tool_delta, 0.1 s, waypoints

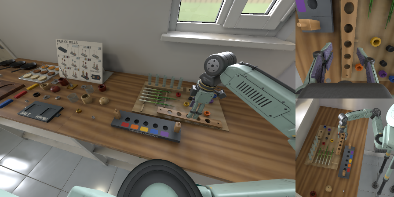R 226 402 320, -5 100 1, 24 1 97, 62. Base. Camera 500, 0 71 71, 100 0 0

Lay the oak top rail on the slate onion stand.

R494509511499500500500 B500500500
